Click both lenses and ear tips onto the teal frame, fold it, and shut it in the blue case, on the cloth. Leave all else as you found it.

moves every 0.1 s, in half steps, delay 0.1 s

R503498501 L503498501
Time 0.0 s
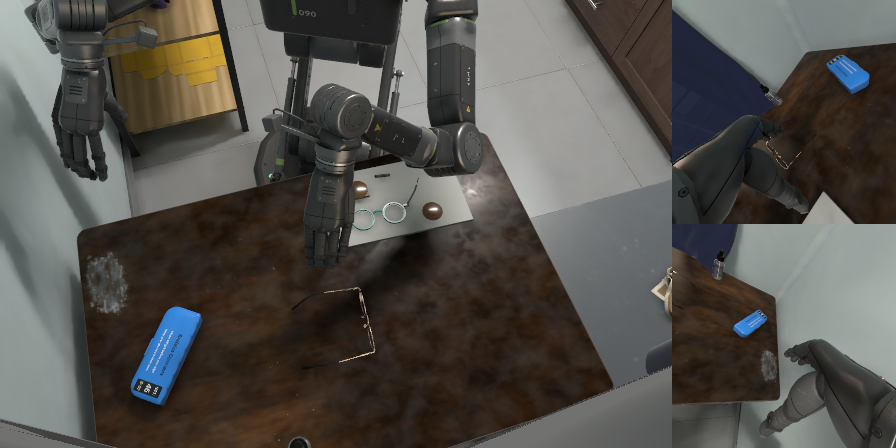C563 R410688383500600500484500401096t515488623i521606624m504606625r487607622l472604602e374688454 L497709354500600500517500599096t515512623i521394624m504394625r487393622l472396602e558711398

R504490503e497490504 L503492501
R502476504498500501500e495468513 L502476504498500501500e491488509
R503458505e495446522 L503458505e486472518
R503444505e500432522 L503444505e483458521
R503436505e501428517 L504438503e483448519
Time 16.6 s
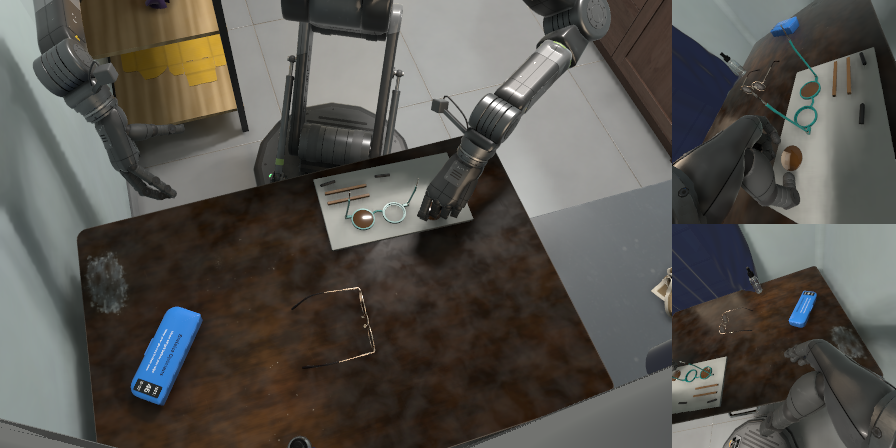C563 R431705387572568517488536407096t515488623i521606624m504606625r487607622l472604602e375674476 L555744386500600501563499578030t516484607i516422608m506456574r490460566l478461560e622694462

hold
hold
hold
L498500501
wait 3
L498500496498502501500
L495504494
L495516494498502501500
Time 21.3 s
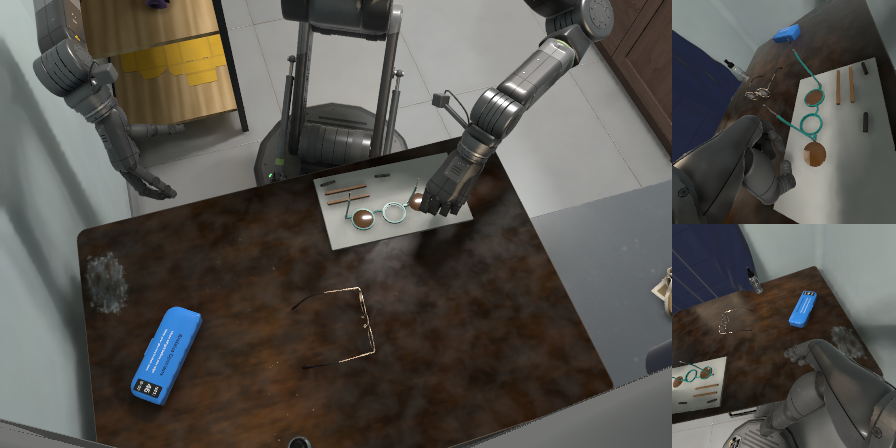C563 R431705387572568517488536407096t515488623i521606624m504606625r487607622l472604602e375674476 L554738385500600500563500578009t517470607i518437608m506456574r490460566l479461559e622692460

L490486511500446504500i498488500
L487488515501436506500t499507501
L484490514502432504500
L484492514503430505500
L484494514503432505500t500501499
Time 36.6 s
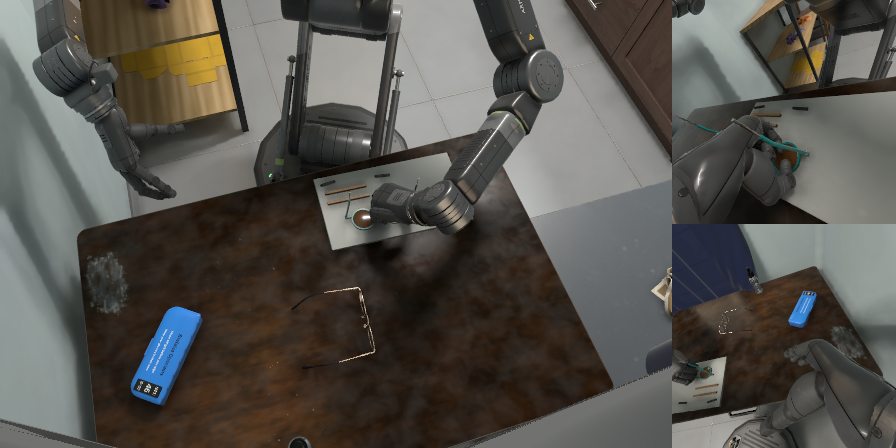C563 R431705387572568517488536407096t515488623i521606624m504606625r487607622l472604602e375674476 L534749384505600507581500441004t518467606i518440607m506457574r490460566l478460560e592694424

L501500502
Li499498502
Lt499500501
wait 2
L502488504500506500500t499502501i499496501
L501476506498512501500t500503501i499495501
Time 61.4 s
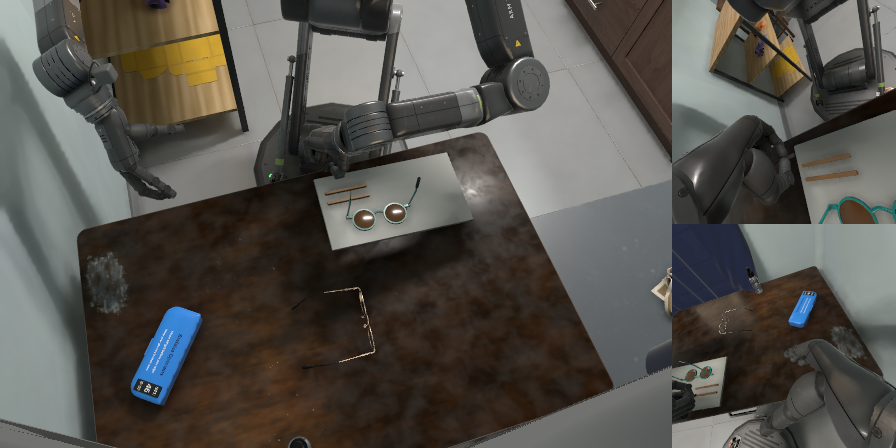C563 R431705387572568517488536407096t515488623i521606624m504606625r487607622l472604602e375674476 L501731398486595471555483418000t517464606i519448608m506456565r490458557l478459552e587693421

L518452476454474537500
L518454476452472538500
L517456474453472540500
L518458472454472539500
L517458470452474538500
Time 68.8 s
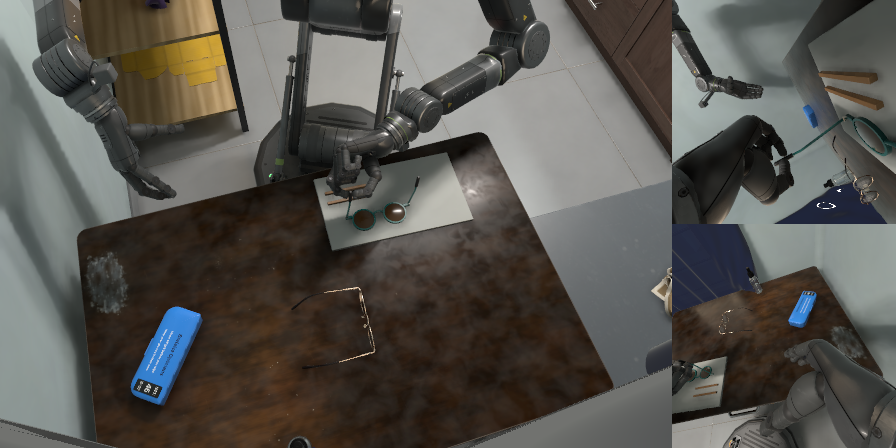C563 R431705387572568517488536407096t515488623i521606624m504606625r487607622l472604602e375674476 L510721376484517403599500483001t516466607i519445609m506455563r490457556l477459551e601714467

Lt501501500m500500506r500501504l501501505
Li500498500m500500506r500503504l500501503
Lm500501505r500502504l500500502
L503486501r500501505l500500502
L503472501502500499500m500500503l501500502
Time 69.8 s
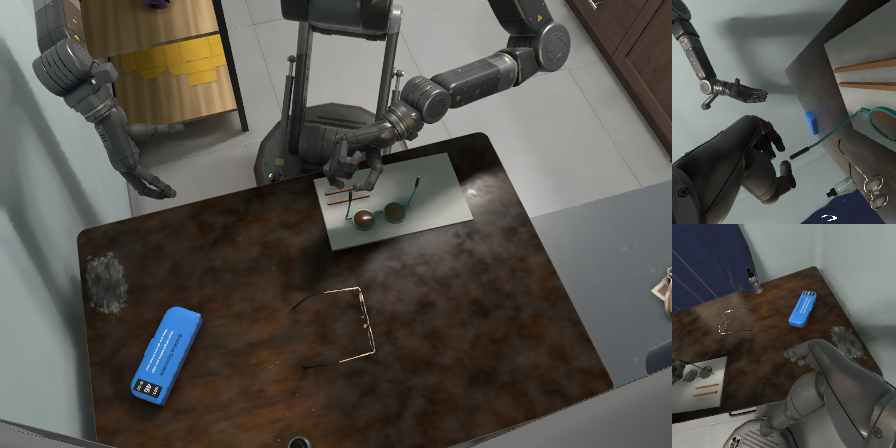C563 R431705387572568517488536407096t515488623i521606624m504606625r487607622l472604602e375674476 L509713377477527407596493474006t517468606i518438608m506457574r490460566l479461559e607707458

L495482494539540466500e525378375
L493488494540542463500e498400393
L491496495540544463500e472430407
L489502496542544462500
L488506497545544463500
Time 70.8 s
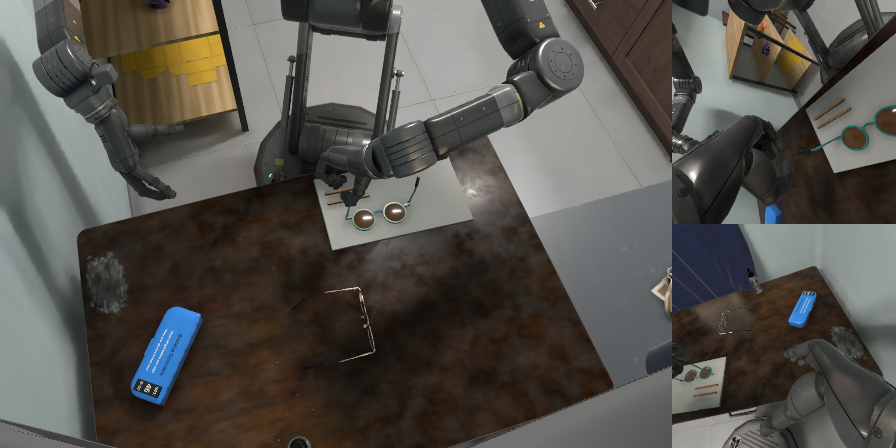C563 R431705386572568517488536407096t515488623i521606624m504606625r487607622l472604602e375674476 L504717376468590471545487412006t517468606i518438608m506457574r490460566l479461560e592676412

L496518500527530474500
L498514501521522479500
L502510499515516484500
L504504500508510489500
L503502501
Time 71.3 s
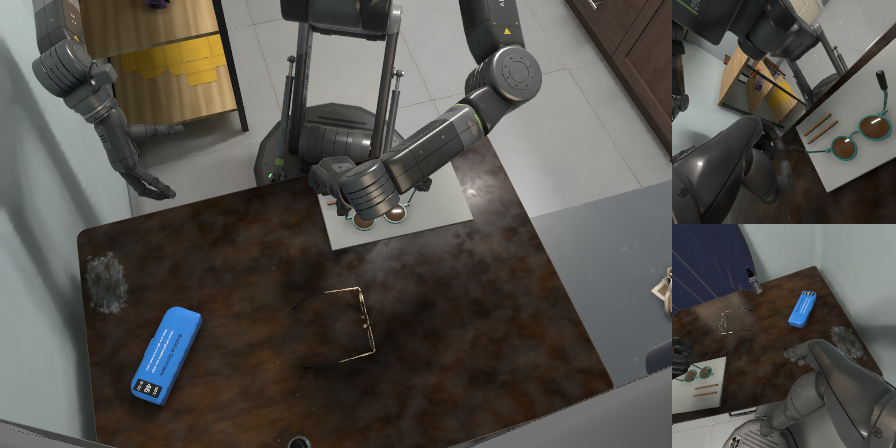C563 R431705386572568517488536407096t515488623i521606624m504606625r487607622l472604602e375674476 L504721376482598495524499403006t517468606i518438608m506457574r490460566l479461560e572673405

hold
L501498502500500500500
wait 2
Lt500496500i500504500
Lt500495500i500506500
hold
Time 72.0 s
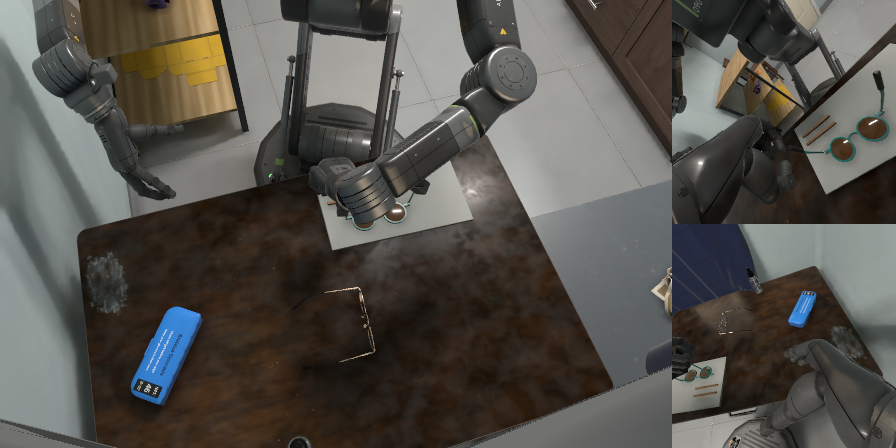C563 R431705386572568517488536407096t515488623i521606624m504606625r487607622l472604602e375674476 L504722376483599496523500403005t517467607i518439608m506457574r490460566l479461560e570672404

Li501506500
Li501506500
Lt500499500i501505499
Lt500498500
Lt500496500
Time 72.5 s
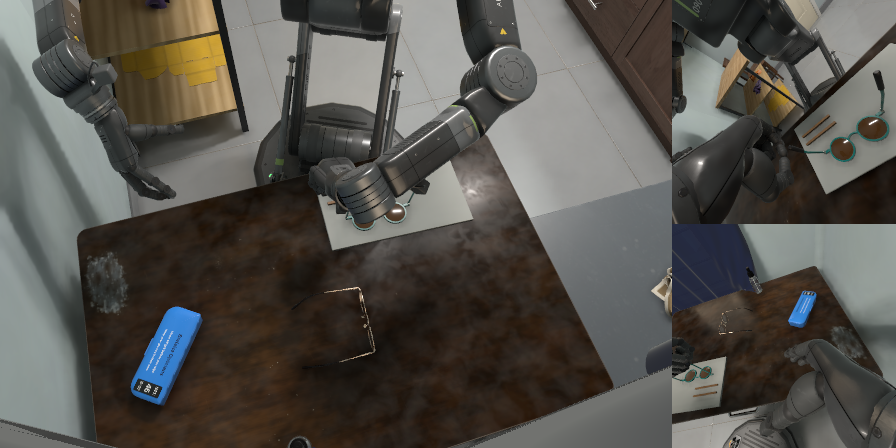C563 R431705386572568517488536407096t515488623i521606624m504606625r487607622l472604602e375674476 L504721376483599496523500403000t517463607i519448608m506457574r490460566l479461560e570672404

L508500503t500496500
L520500506500498500500t500498500
L536502510500496500500t500498498i500503498m500500499r500500499l500500499
L545504512t501496497i501506497m500500497r500500497l500500497
L551510514t501494496i501507496l501500497
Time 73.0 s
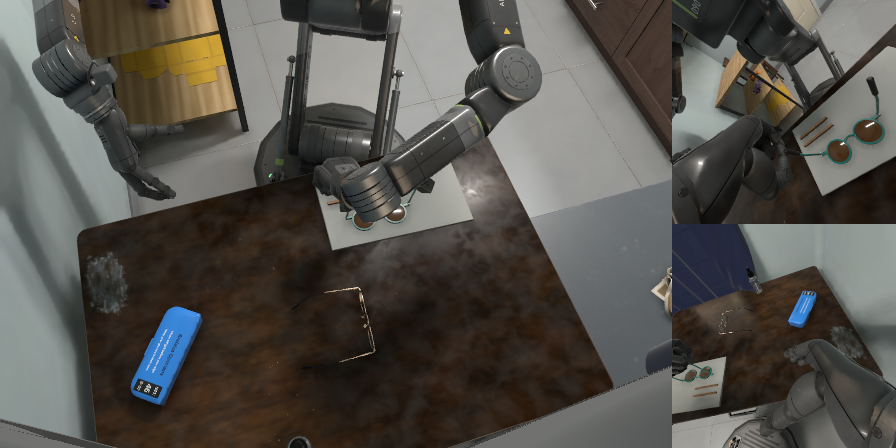C563 R431705386572568517488536407096t515488623i521606624m504606625r487607622l472604602e375674476 L507722377484599496524500403000t517460607i519448608m506457574r490460566l478461559e573673405

L548514513m500500497r500500497
L545520512m500500497r500500497l501499498e540504514
L543524511m500500497l501499498
L541528512m500500497r500500497l500500498
L538534511m500500497r500500497l500500498
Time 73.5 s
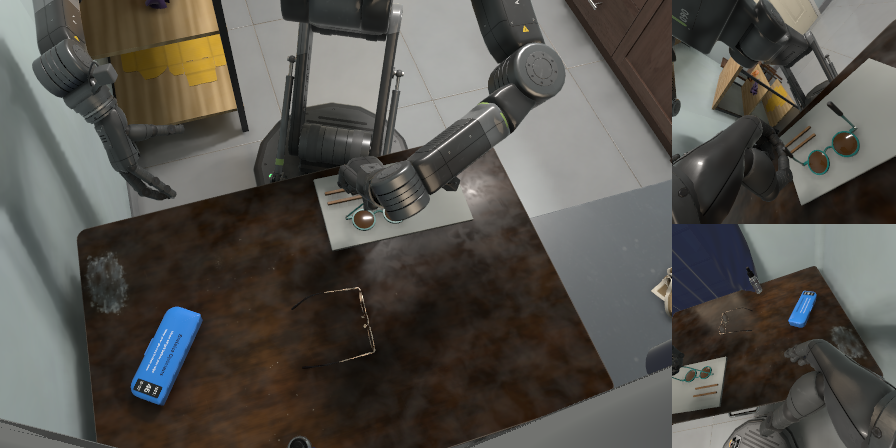C563 R431705386572568517488536407096t515488623i521606624m504606625r487607622l472604602e375674476 L518726380483599495525500403000t517460606i519450607m507457569r490460561l479460555e583675408

L534536511m500500497l500500498
L530540508m500500497r500499497l500499498
L524542509m500500497l500499498
L520546506m500499498
L515542504r500499499l500499499
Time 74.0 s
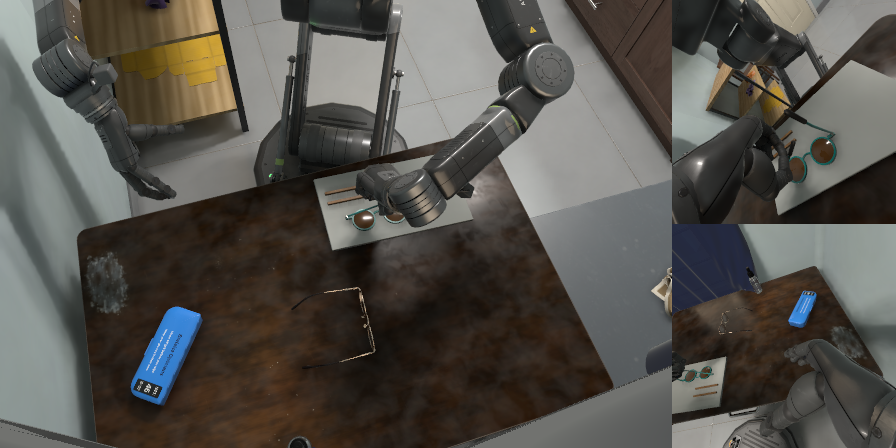C563 R431705386572568517488536407096t515488623i521606624m504606625r487607622l472604602e375674476 L525735382483599496524500403000t517460606i519450607m507456564r490459557l478459552e588678412

L510538502m500499499
L504528503r499498499
L502516504
hold
hold
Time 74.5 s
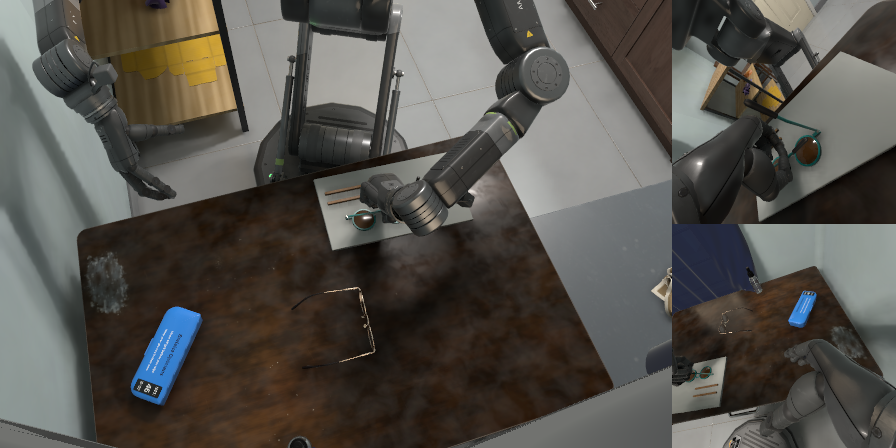C563 R431705386572568517488536407096t515488623i521606624m504606625r487607622l472604602e375674476 L527744382484599496524500403000t517460606i519450607m507455563r490457556l478458551e588682414

hold
L508478507
L514456516
L518436520499500503500e541472507
L519428522498500505500e544468508
L521414517497500512500
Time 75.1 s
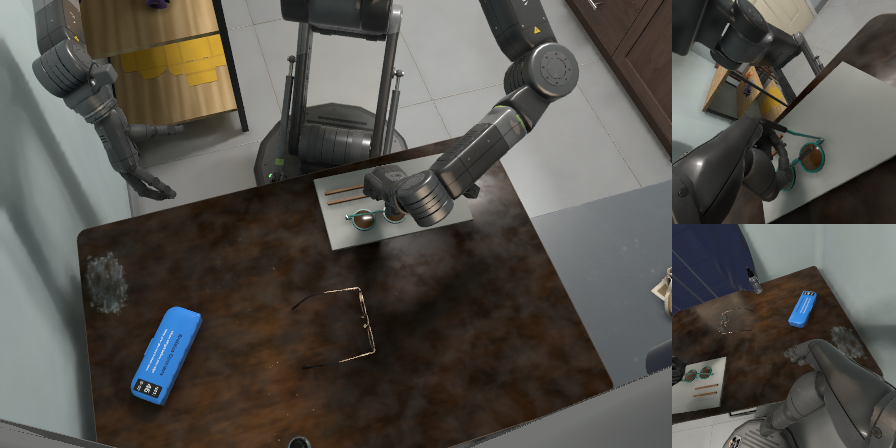C563 R431705386572568517488536407096t515488623i521606624m504606625r487607622l472604602e375674476 L529737384483598495525500403000t517460606i519450607m507455563r490457556l478458551e593679414

L523402511497500517500
L528396507495500522500
L532398507495500527500
L538416506495500527500
L543440506494500525500
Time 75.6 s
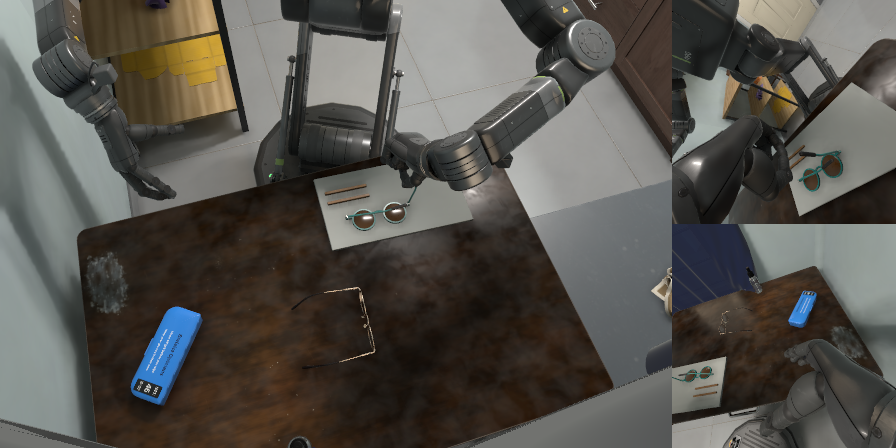C563 R431705386572568517488536407096t515488623i521606624m504606625r487607622l472604602e375674476 L534715387469595491525499403000t517460606i519450607m507455563r490457556l478458551e605672419

L546476505495500522500
L548510504495500522500e543496539
L546542503496500520500
L537558503496500520500
L521558501496500515500
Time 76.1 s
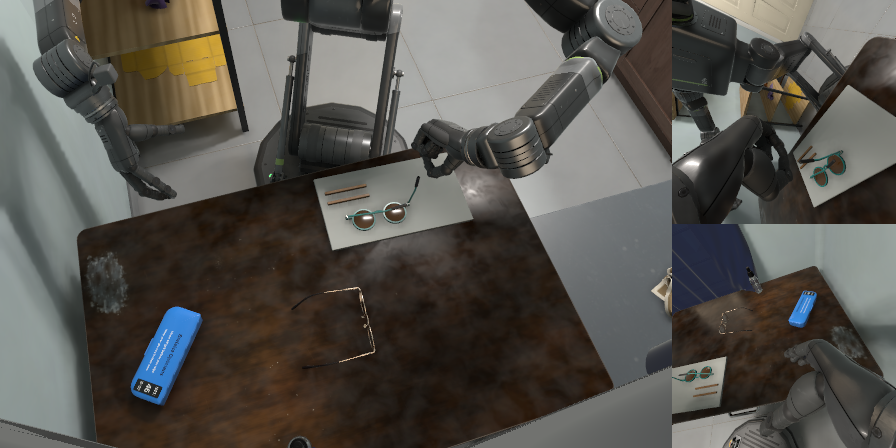C563 R431705386572568517488536407096t515488623i521606624m504606625r487607622l472604602e375674476 L544710387452587487525500403000t517460606i519450607m507455563r490457556l478458551e616669428

L509546500496500511500
L500526500
hold
hold
L501498502500500500500
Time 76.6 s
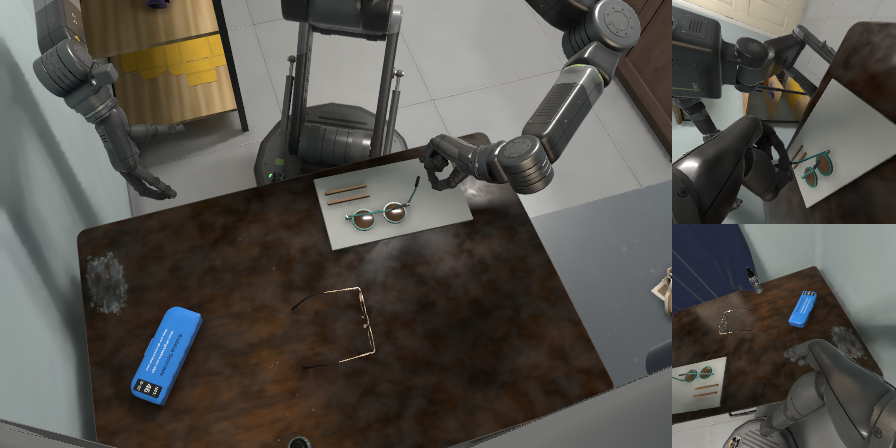C563 R431705386572568517488536407096t515488623i521606624m504606625r487607622l472604602e375674476 L546720387445582486525500403000t517460606i519450607m507455563r490457556l478458551e618673432

hold
L493498499
L478498495
L461500492
L453506489
L450510488
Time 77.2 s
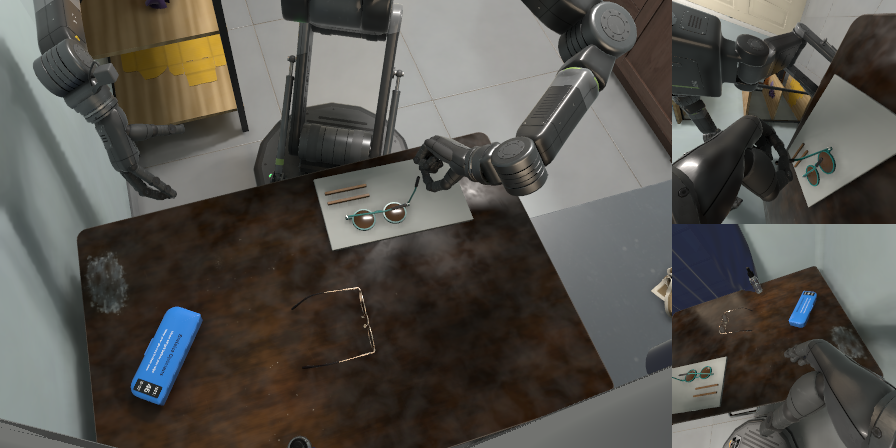C563 R431705386572568517488536407096t515488623i521606624m504606625r487607622l472604602e375674476 L543720386445582486525500403000t517460606i519450607m507455563r490457556l478458551e616674430

L453514489
L455518490
L458524491
L461528492e469512481
L463532493
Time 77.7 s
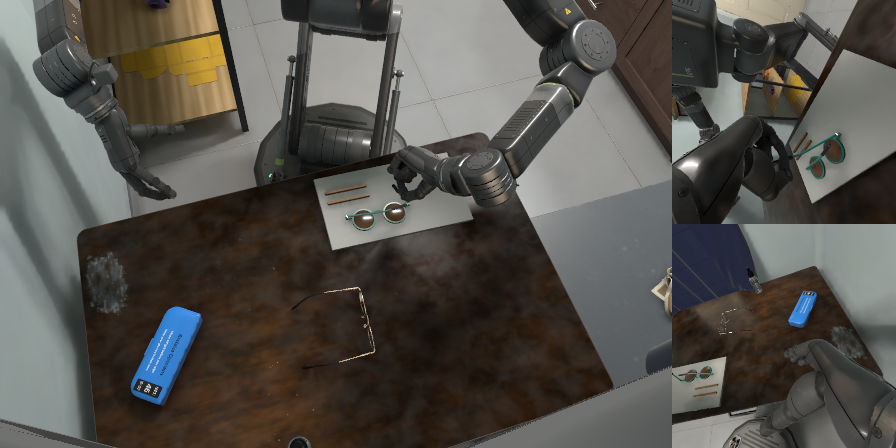C563 R431705386572568517488536407096t515488623i521606624m504606625r487607622l472604602e375674476 L531724383445582486525500403000t517460606i519450607m507455563r490457556l478458551e608679424

L468534493
L471540494
L475542494
L479544497
L486542498
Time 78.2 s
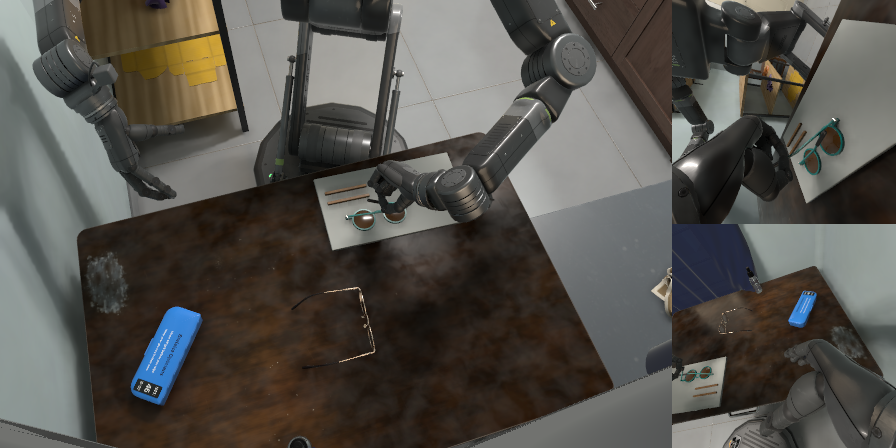C563 R431705386572568517488536407096t515488623i521606624m504606625r487607622l472604602e375674476 L523733381445582486525500403000t517460606i519450607m507455563r490457556l478458551e600683421

L491536500
L496524500
L499512503
hold
hold
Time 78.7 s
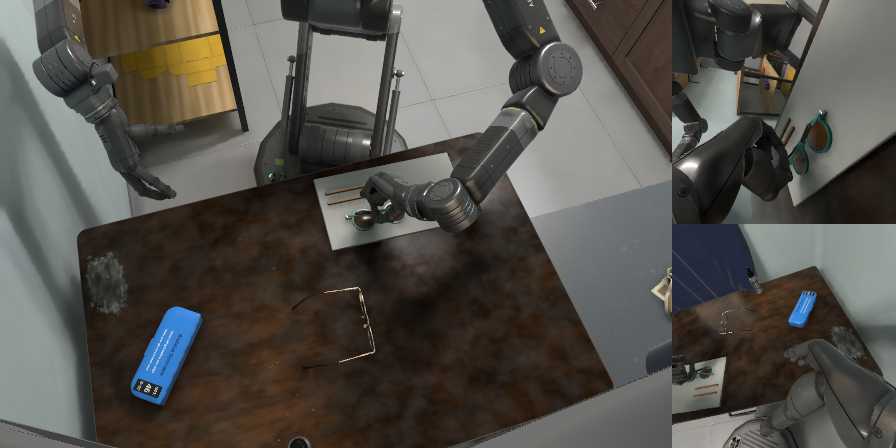C563 R431705386572568517488536407096t515488623i521606624m504606625r487607622l472604602e375674476 L521741381445582486525500403000t517460606i519450607m507455563r490457556l478458551e597686421

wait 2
R505498502502500499500
R516502501507502497500
R530506499514504493500e508502479
R547512497524506489500e512502465
R565514496532508487500e520500453
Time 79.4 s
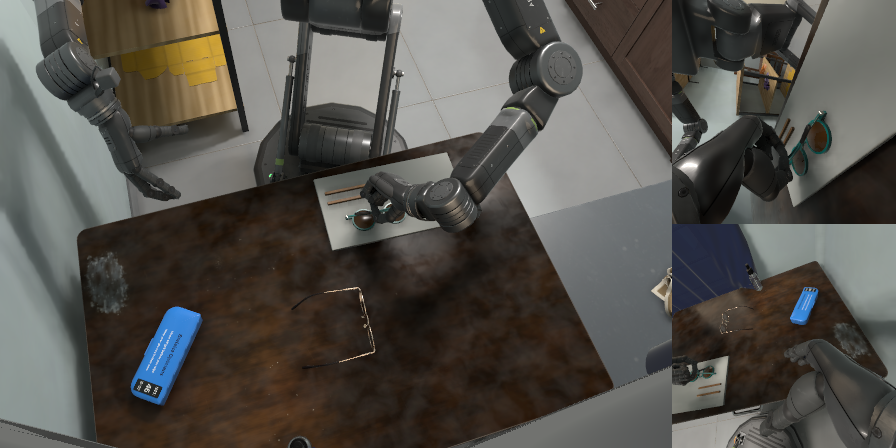C563 R434706386573565519488540409096t515488623i521606624m504606625r487607622l472604602e376674474 L521741381445582486525500403000t517460606i519450607m507455563r490457556l478458551e597686421

R581516497541510487500e527500441
R590518497547512491500e532494432
R598520502555514494500e539488419
R601520503559516503500e546478414
R598520507561520511500e554468408
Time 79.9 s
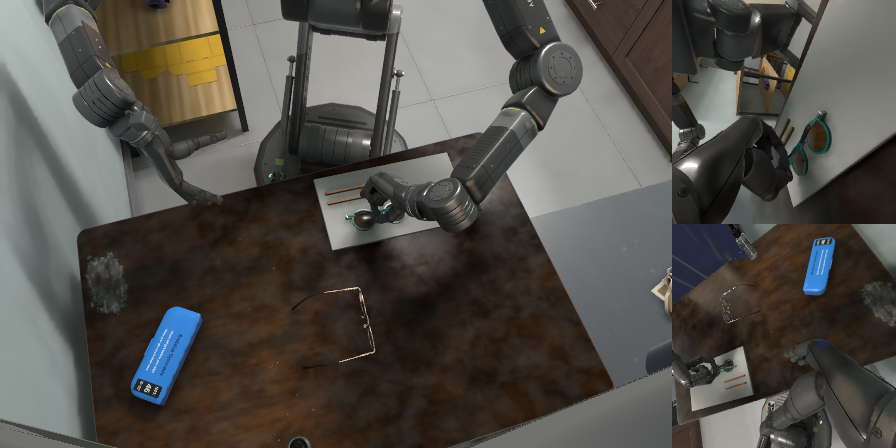C563 R453710386581549532486570430096t515488623i521606624m504606625r487607622l472604602e382674459 L521741381445582486525500403000t517460606i519450607m507455563r490457556l478458551e597686421

R591522510562522524500e560456407
R577522512561526535500e567444408
R560520509555532547500e573432412
R538518506547538557500e577422419
R516512501538540566500e579416429
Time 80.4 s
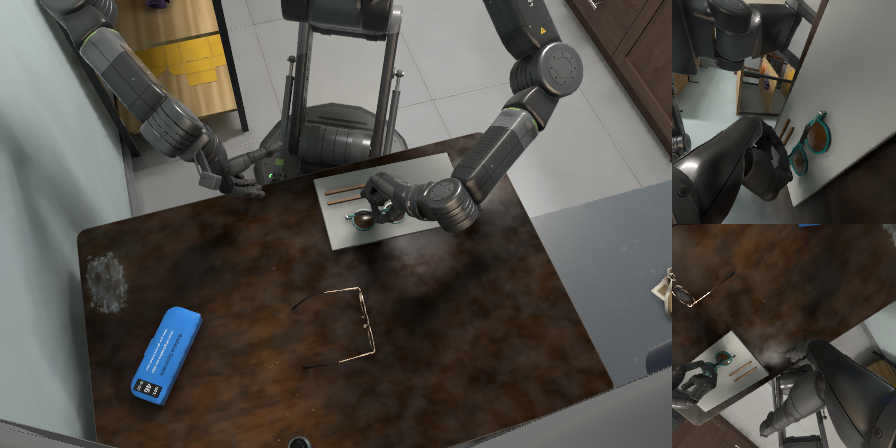C563 R473715388579547540459588477096t515488623i521606624m504606625r487607622l472604602e397663438 L521741381445582486525500403000t517460606i519450607m507455563r490457556l478458551e597686421

R496504495528544573500e584412438
R481492487516548576500e588412447
R471482481506552574500e582414463
R464472475496552571500e580418473
R459466473490548567500e579426480
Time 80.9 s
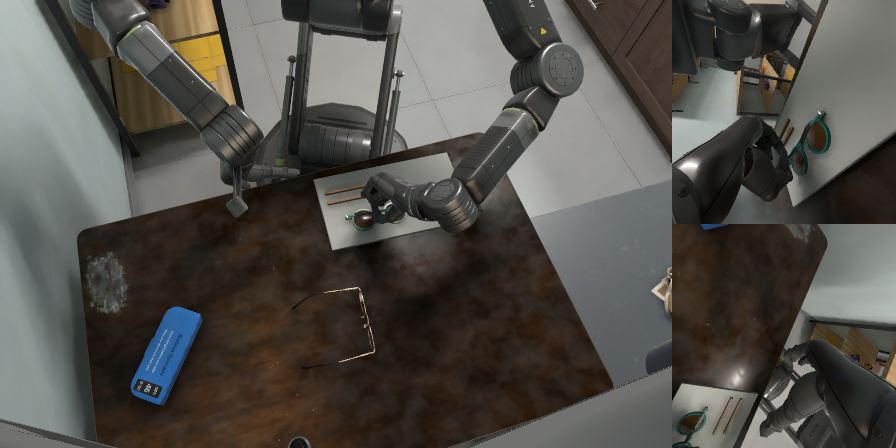C563 R471717385555580526416551519096t515488623i521606624m504606625r487607622l472604602e416642424 L521741381445582486525500403000t517460606i519450607m507455563r490457556l478458551e597686421

R457458474484544560500e569436487
R460456477483540552500e563448492
R464456480482532542500e551456496
R472462482484524532500e538464502 L498496501
R480470490488516521500e527476501
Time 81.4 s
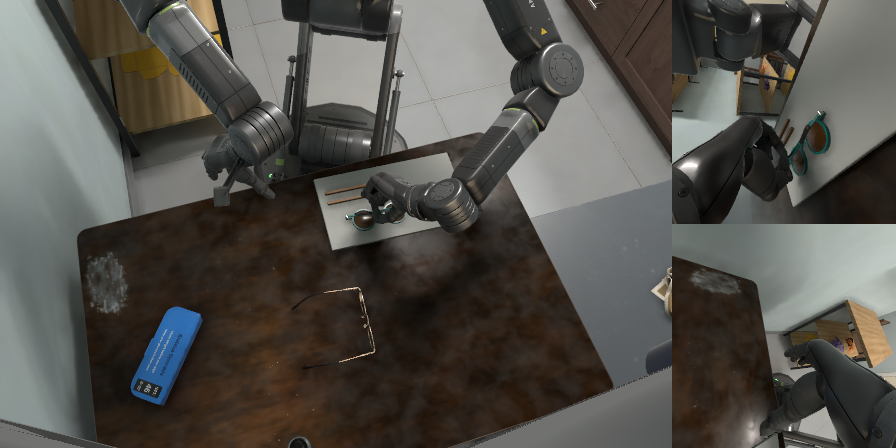C563 R460709378516599503413513547096t515488623i521606624m504606625r487607622l472604602e432627421 L521741381445582486525500403000t517460606i519450607m507455563r490457556l478458551e597686421

R488484497493510512500
hold
hold
hold
hold
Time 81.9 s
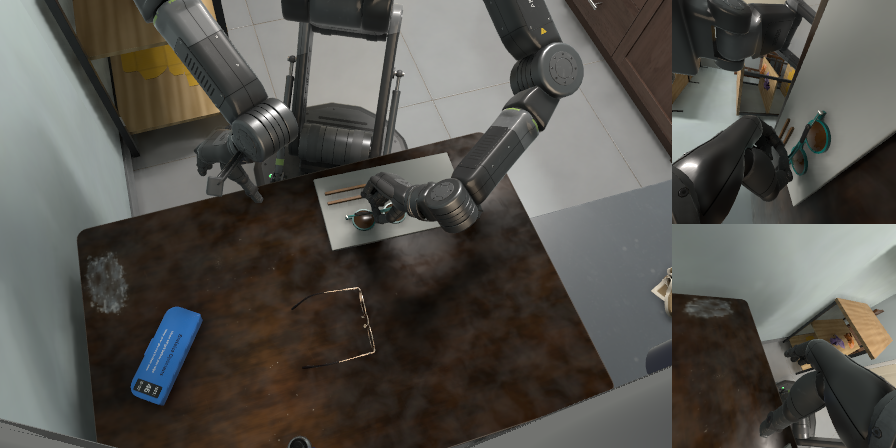C563 R457705376506600496416507554096t515488623i521606624m504606625r487607622l472604602e435623421 L521741380445582486525500403000t517460606i519450607m507455563r490457556l478458551e597686421

hold
R497498504
R495498504
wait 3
L499478503
L496456502
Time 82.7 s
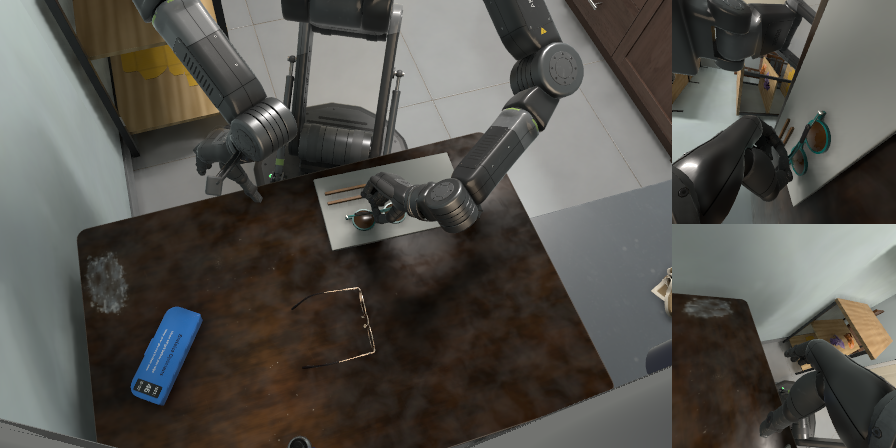C563 R457705376506600496416507554096t515488623i521606624m504606625r487607622l472604602e434623422 L521741381445582486525500403000t517460606i519450607m507455563r490457556l478458551e597686421

L483434506e508476489
L467428514e502476486
L448428520e494480483
L439432525e484486481
L440444524
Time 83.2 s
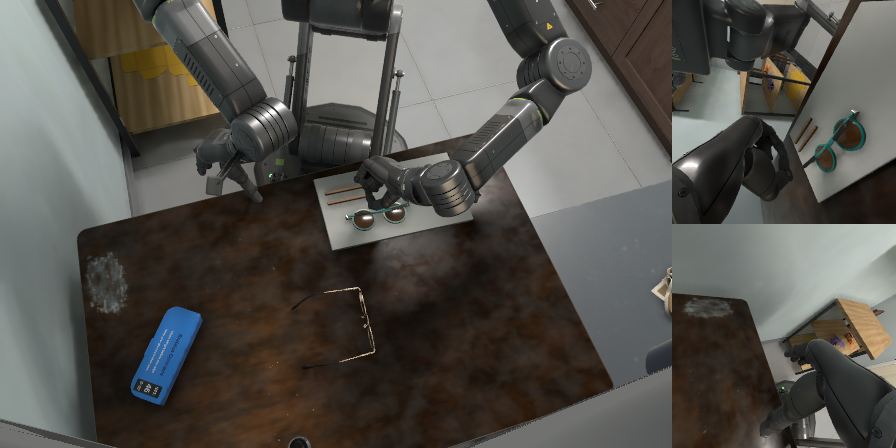C563 R457705376506600496416507554096t515488623i521606624m504606625r487607622l472604602e434623422 L516728382445582486525500403000t517460606i519450607m507455563r490457556l478458551e598682419

L452456520
L473476513
L487488506
hold
hold
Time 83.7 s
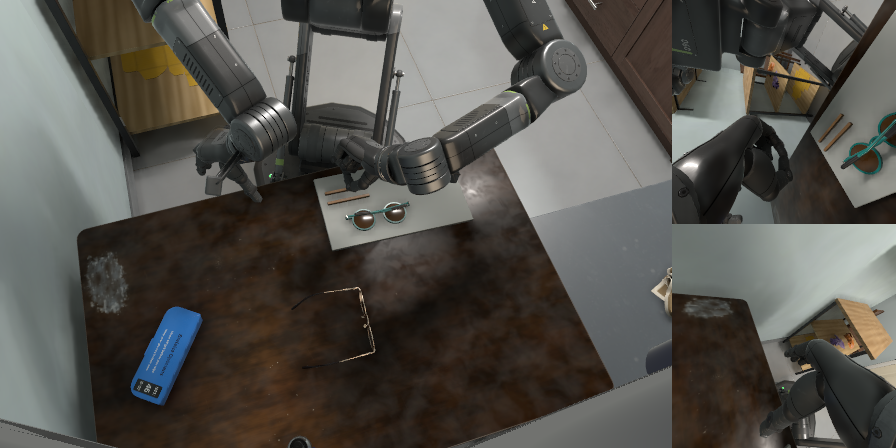C563 R457705376506600496416507554096t515488623i521606624m504606625r487607622l472604602e434623422 L507719386445582486525500403000t517460606i519450607m507455563r490457556l478458551e595680416

hold
hold
hold
L497498504
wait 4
B504496502
B512489507
R496500500 L496498500 B521481512
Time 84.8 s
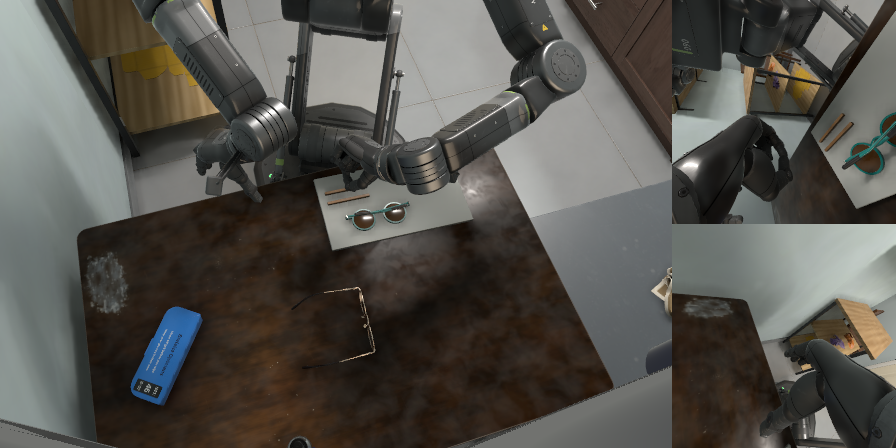C563 R457705376506600496416507553096t515488623i521606624m504606625r487607622l472604602e434623421 L506719386444582486525500403000t517460606i519450607m507455563r490457556l478458551e594680416

B529474517
B536468520
B543463524
B548458527
B551456530
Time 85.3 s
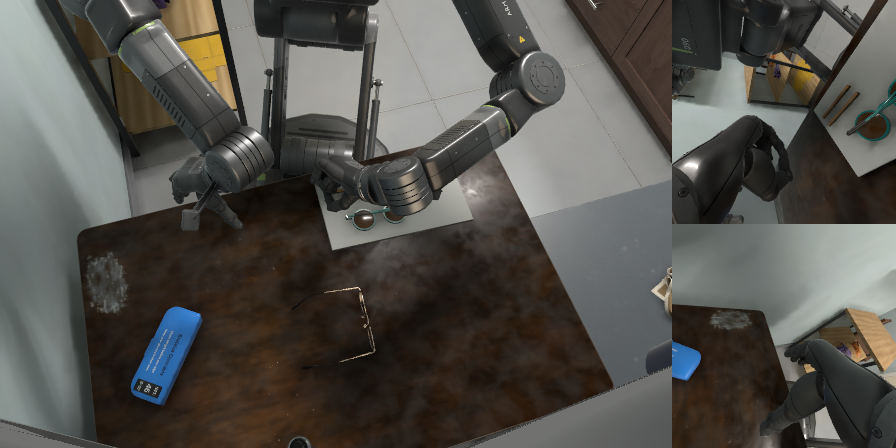C563 R448705360506600496413507548096t515488623i521606624m504606625r487607622l472604602e423623404 L497719373446582482531500405000t517460606i519450607m507455563r490457556l478458551e583680408

B552455530
B553455530
B552455529
B549458527
B544461525
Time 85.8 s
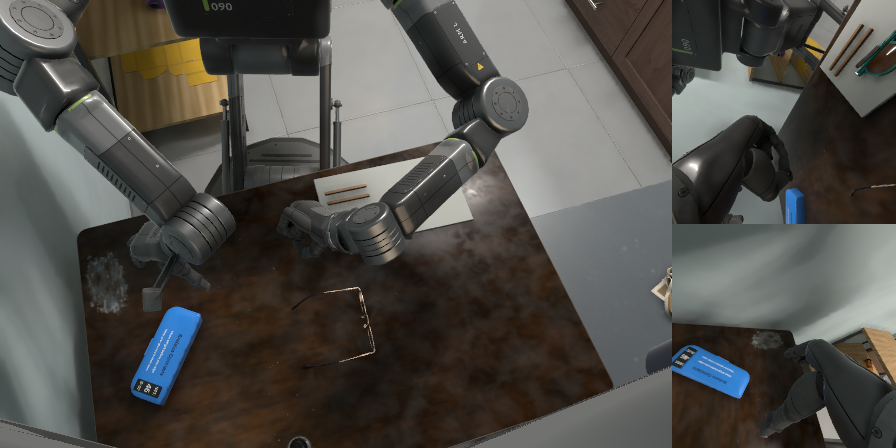C563 R436706331507600497408507539096t515488623i521606624m504606625r487607622l472604602e407623372 L483719349448582477541500409000t517460606i519450607m507455563r490457556l478458551e565680394

B538466522
B531472518
B523480513
B514488508
hold
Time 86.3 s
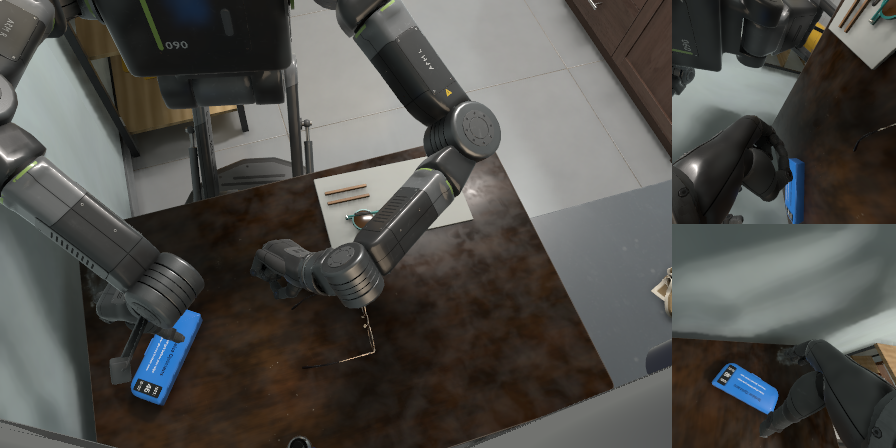C563 R429706311507600498405508532096t515488623i521606624m504606625r487607622l472604602e397623350 L475719332450582473547500412000t517460606i519450607m507455563r490457556l478458551e554680383

hold
hold
hold
hold
hold
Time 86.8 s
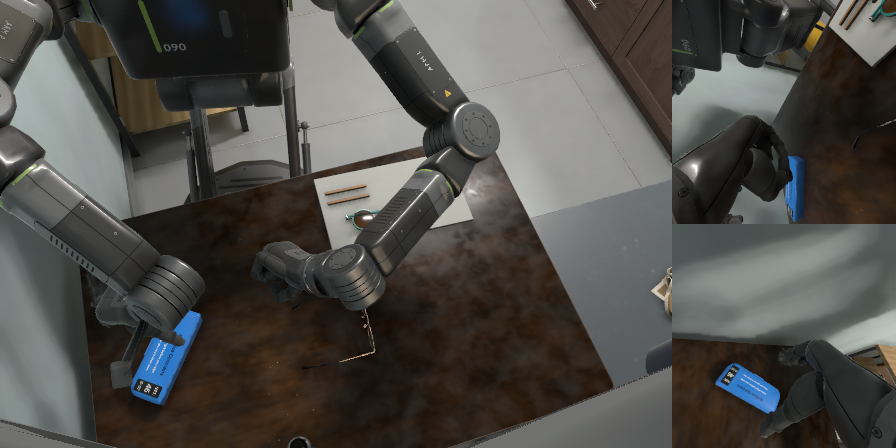C563 R430705310507600497405507531096t515488623i521606624m504606625r487607622l472604602e396623348 L475719332450582472548500412000t517460606i519450607m507455563r490457556l478458551e553680382

hold
hold
R499500503 L497498504499502498500
R497520504e497524493 L494498507495508494500
R494544505e490544487 L489500514490518487500
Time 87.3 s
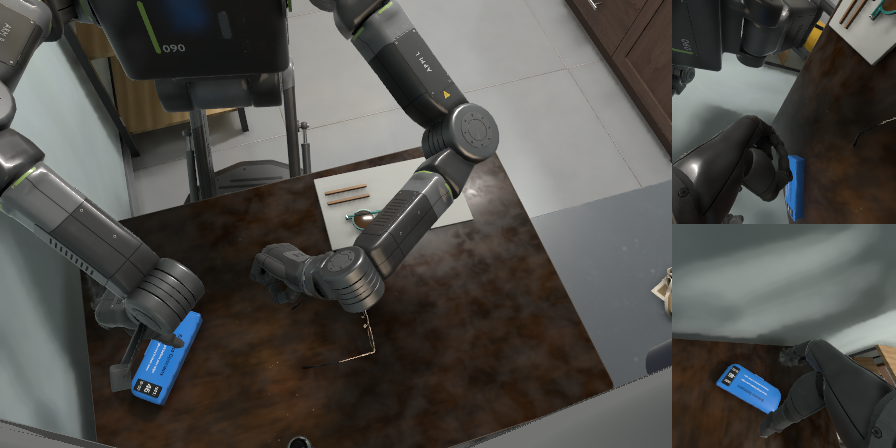C563 R429705310507600498405507531096t515488623i521606624m504606625r487607622l472604602e396623348 L475719331450582473548500412000t517460606i519450607m507455563r490457556l478458551e553680382

R490574507e485572483 L479502525483530479500
R490590507e484584485 L470502534478540473500
R490594507500502500500e489586490 L463502539474546468500
R493584508e497572495 L461504539471550467500
R494564507 L459504535470552465500
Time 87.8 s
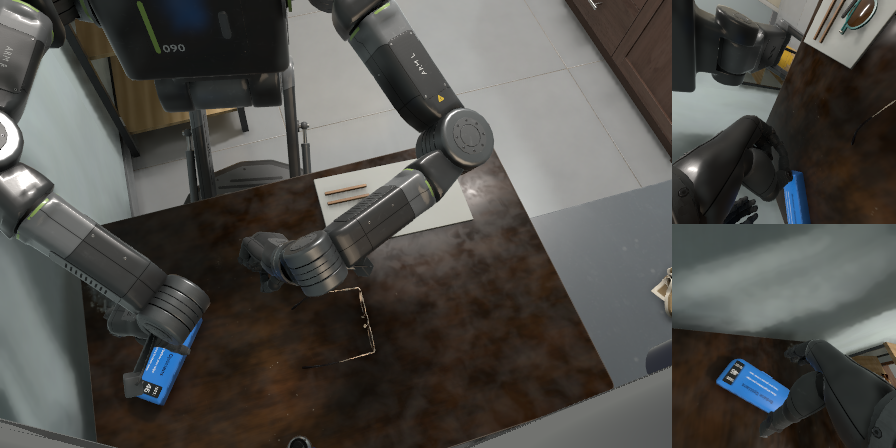C563 R428723310507600498405507532096t515488623i521606624m504606625r487607622l472604602e393639345 L470720337457586472522480405000t517460606i519450607m507455563r490457556l478458551e549677377

R498546505 L460506532470552465500
R499526503 L458506529469552464500
L458508524472550464500
L458508518472552464500
L458508513472552464500
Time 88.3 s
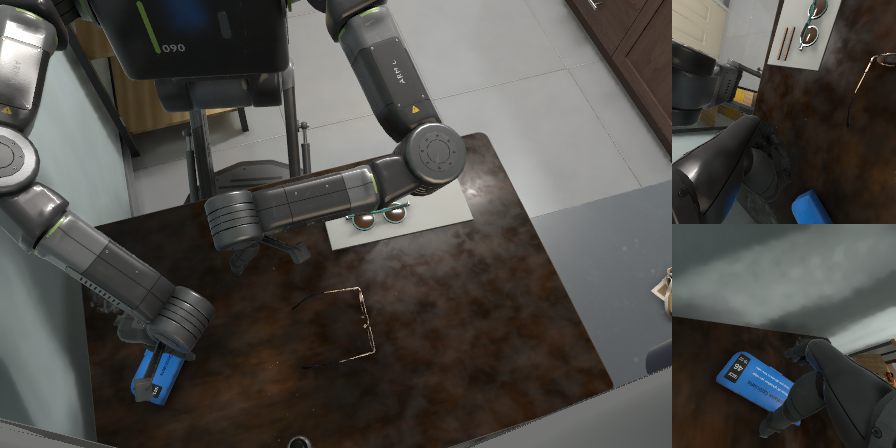C563 R427733311507600498406507532096t515488623i521606624m504606625r487607622l472604602e394646345 L461722344470589466472458414000t517460606i519450607m507455563r490457556l478458551e536673366

L456508510469552464500e416460458
L457510507469552464500e412448460
L459512502470550465500e412454469
L459512497470552465500
L461512492470552465500
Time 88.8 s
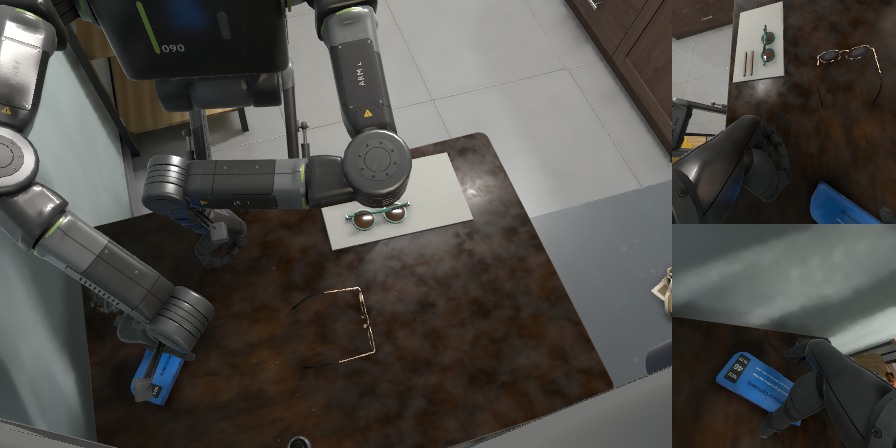C563 R427733311507600498406507532096t515488623i521606624m504606625r487607622l472604602e394646345 L451725345479587455428455447000t517460606i519450607m507455563r490457556l478458551e516664357

L461514488470552465500e421510497
L463516482470552465500e433540507
L464518480470550465500e445556515
L466520474471548467500e454548515
L467522473472546469500e463540515
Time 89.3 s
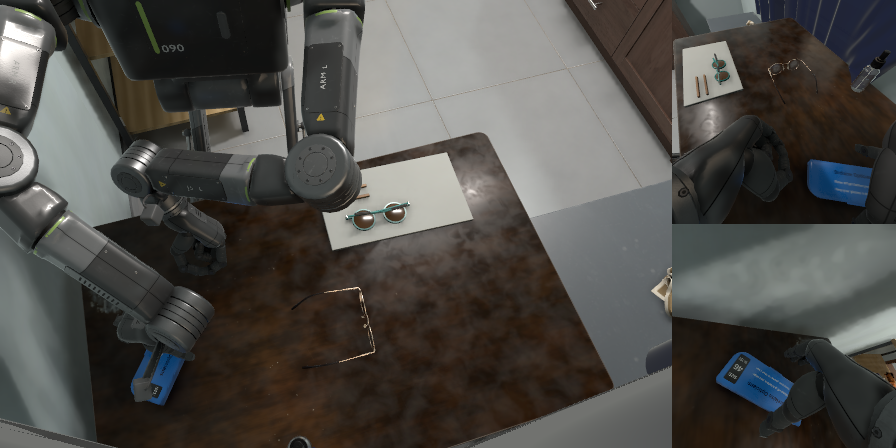C563 R427733311507600498406507532096t515488623i521606624m504606625r487607622l472604602e394647345 L442729341481580443404473494000t517460606i519450607m507455563r490457556l478458551e498667357

L475522474476542472500e473532513
L480520476480534476500e484526512
L489520481485526483500e493526512
L493518486488518488500e501526511
R501498502 Le503520507
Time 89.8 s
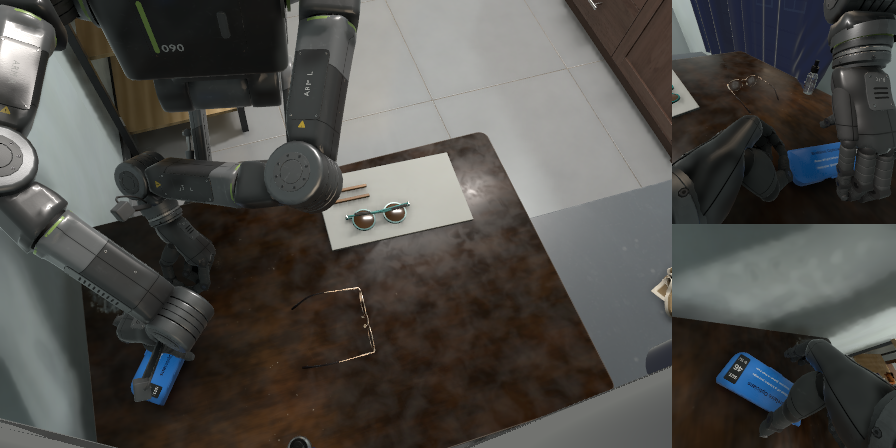C563 R427733311507600498406507532096t515488623i521606624m504606625r487607622l472604602e394646345 L435734334478573435404496528000t517460606i519450607m507455563r490457556l478458551e492675360

L500502500497504499500
L501498502
hold
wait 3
R503498501 L504498503
hold
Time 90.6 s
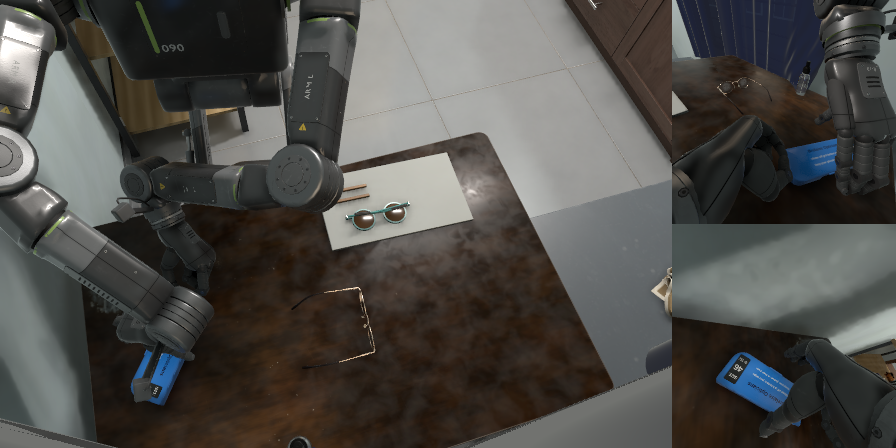C563 R427733311507600498406507532096t515488623i521606624m504606625r487607622l472604602e394646345 L435736333477572434405500532000t517460606i519450607m507455563r490457556l478458551e492677361

hold
L503498501
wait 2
Lt501495499i500504500
Lt501502506i498492511m500500502
Lt500522517i495469519m500502504r500501502l500501501
Lt496542517i494453515m500500506r500501504l501502503
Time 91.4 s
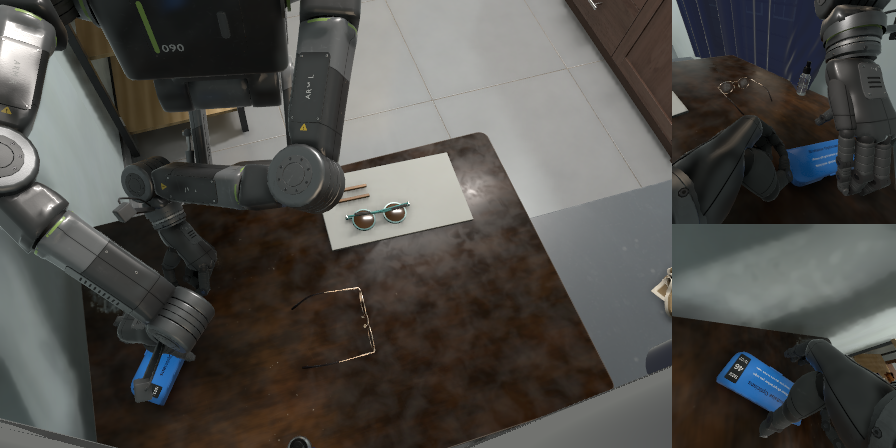C563 R427733311507600498406507532096t515488623i521606624m504606625r487607622l472604602e395646345 L435736333477572434405500532000t517460608i519448611m507455563r490457556l478458551e492677361

Lt498543510i499457504m500500506r501503507l501502506
Lt500528501m499500506r500501507l501501504
Lt501514497i502490497m499500505r500501505
Lt499507498m500500504l500500502
Lt499504499m500500502r500500502
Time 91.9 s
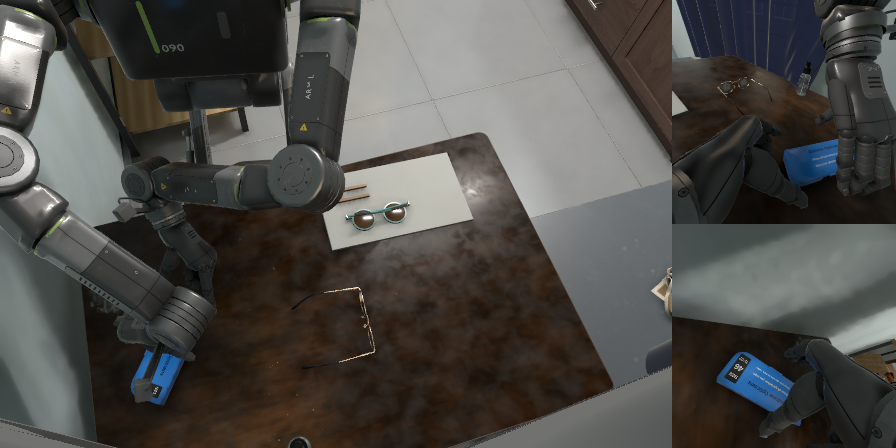C563 R427733311507600498406507532096t515488623i521606624m504606625r487607622l472604602e395646345 L435736333477572434405500532067t516508624i515396624m506456572r490460564l479460556e492677361

hold
Li500497499l500500502
Rm500497500
Ri498500500m500480498r500487501l500497502
Ri496500500m500453483r500460494l502476507
Ri495500500m502445459r502439468l506444494
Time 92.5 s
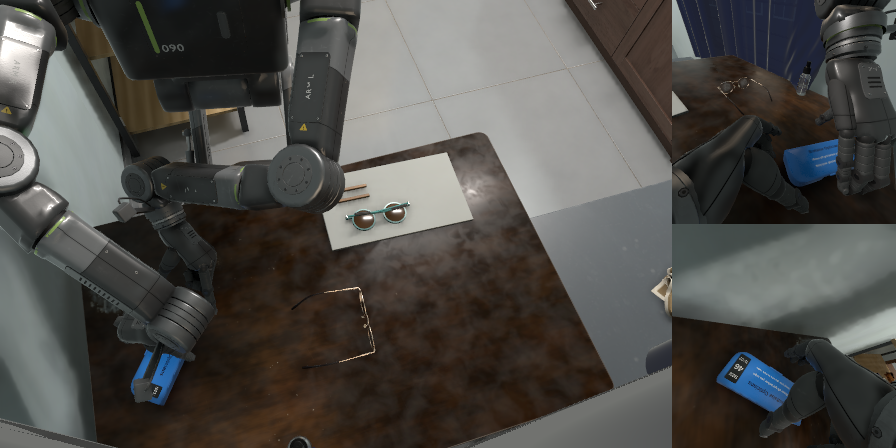C563 R427733311507600498406507532096t515488623i521606624m504600625r488604622l472604603e395646345 L435736333477572434405500532071t515512623i515395624m506456574r490460566l478461559e492677361

Rm502462454r503450451l507440465
Ri498500500m502485468r502476457l504463454
Rr501495479l501492468
Rl500501486
Rm500500499r500501495l501501494
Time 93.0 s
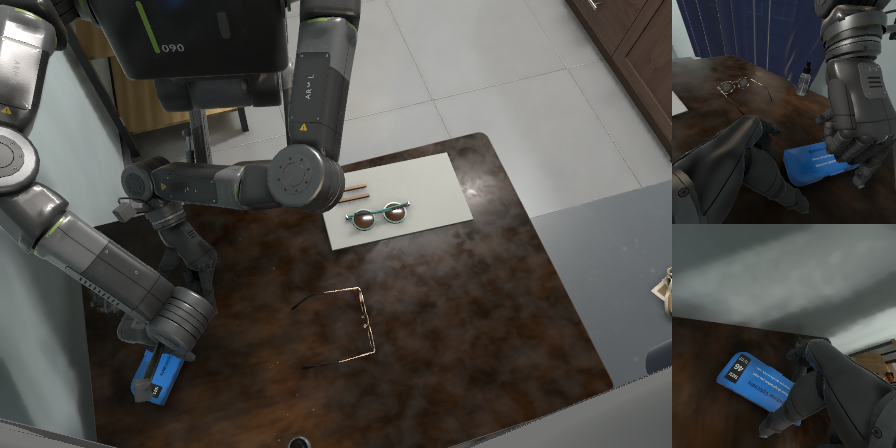C563 R427733311507600498406507532072t515488623i516605624m506543575r490539572l478538565e395646345 L435736333477572434405500532072t515512623i515395624m506456574r490460566l478461559e492677361

hold
hold
hold
Rr500500499
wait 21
R502514504t500504501i500496501e500520500 L498516492t500491501i500504501e502518508
R503530505t500510501i500491501e501538502 L497534484i500510501e501536515
